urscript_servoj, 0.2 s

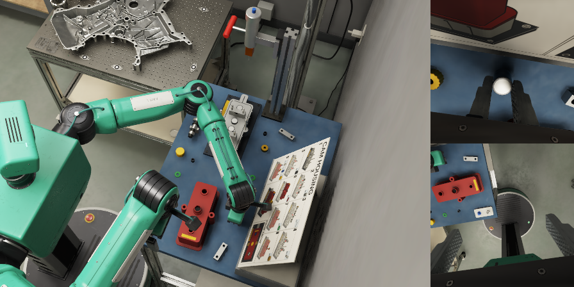R joints 126 15 -79 77 -57 115 -107, 501 -18 524, 0 0 -100, 0 -100 0, 110. L joints 80 43 -88 93 82 -85 50, 629 240 36, 0 0 -100, 0 -100 0, 24. Torso joints 626. Base. Camera 747 -351 1672, -16 45 -88, 94 34 1
servoj([2.2021, 0.2568, -1.3825, 1.3516, -1.0016, 1.9994, -1.8601]) # right
rq_move(0) # right
servoj([1.3910, 0.7487, -1.5420, 1.6167, 1.4280, -1.4839, 0.8692]) # left
rq_move(198) # left
set_torso([0.626])
set_base([0.000, 0.000, 0.0000])

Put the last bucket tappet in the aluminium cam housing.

servoj([1.3896, 0.7502, -1.5402, 1.6151, 1.4319, -1.4826, 0.8663]) # left
rq_move(255) # left
set_base([0.000, 0.000, 0.0002])
